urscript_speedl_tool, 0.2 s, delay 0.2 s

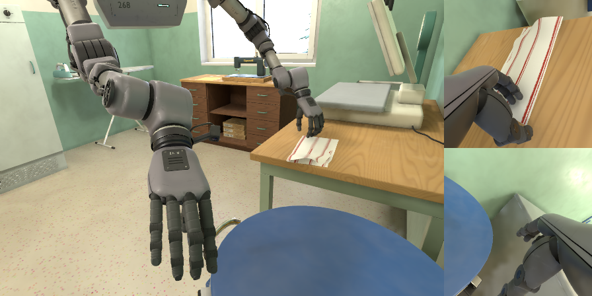R -52 263 287, -2 97 -25, 33 -23 -92, 96, tips 15 -12 123, 26 105 124, 5 106 125, -16 106 122, -40 102 103. L 325 350 994, -2 99 13, -40 -12 91, 47, tips 15 -15 124, 23 -77 125, 5 -77 125, -14 -79 122, -35 -79 110. Base. Camera 1136, -2 38 92, 100 4 0

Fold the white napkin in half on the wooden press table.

speedl(in_tool([0.000, 0.000, 0.000, 0.00, 0.00, 0.00]), a=5) # right
rq_move(0) # right
set_thumb([0.000, 0.000, 0.000]) # right
set_index([0.000, 0.000, 0.000]) # right
set_middle([0.000, 0.000, 0.000]) # right
set_ring([0.000, 0.000, 0.000]) # right
set_little([0.000, 0.000, 0.000]) # right
speedl(in_tool([0.000, 0.000, 0.000, 0.00, 0.00, 0.00]), a=5) # left
rq_move(127) # left
set_thumb([0.000, 0.000, 0.000]) # left
set_index([0.000, 0.000, 0.000]) # left
set_middle([0.000, 0.002, 0.005]) # left
set_ring([0.000, 0.000, 0.000]) # left
set_little([0.000, 0.000, 0.000]) # left
set_base([0.000, 0.000, 0.00])
